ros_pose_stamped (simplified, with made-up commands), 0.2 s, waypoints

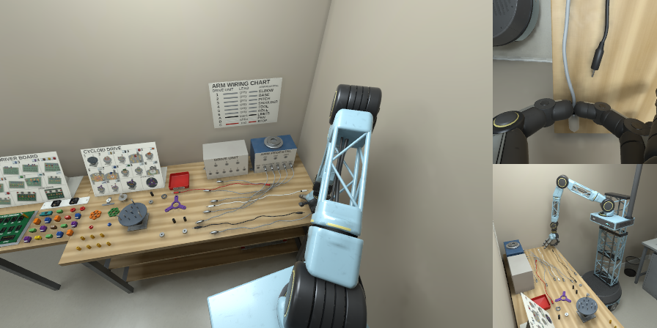R 498 -380 39, 3 -9 -100, 99 -13 5, 0, tips 0 -14 158, 30 117 163, 0 9 160, -30 117 163. Base. Camera 17 177 1075, 67 -22 -71, -31 -95 0
pose: {position: {x: 0.4979, y: -0.3798, z: 0.0389}, orientation: {x: 0.752, y: 0.657, z: -0.016, w: 0.044}}
gripper: {position: 0.0002}
thumb: {thumb_x: 0.0000, thumb_y: -0.0144, thumb_z: 0.1580}
index: {index_x: 0.0303, index_y: 0.1173, index_z: 0.1632}
middle: {middle_x: 0.0000, middle_y: 0.0091, middle_z: 0.1603}
ring: {ring_x: -0.0303, ring_y: 0.1174, ring_z: 0.1625}
base: {forward: 0.0000, left: 0.0000, turn_left: 0.000}

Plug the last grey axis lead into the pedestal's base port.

pose: {position: {x: 0.5191, y: -0.3639, z: 0.0597}, orientation: {x: 0.713, y: 0.699, z: -0.021, w: 0.049}}
gripper: {position: 0.0000}
thumb: {thumb_x: 0.0000, thumb_y: -0.0114, thumb_z: 0.1562}
middle: {middle_x: 0.0000, middle_y: 0.0047, middle_z: 0.1577}
ring: {ring_x: -0.0303, ring_y: 0.1171, ring_z: 0.1628}
base: {forward: 0.0002, left: 0.0000, turn_left: 0.000}
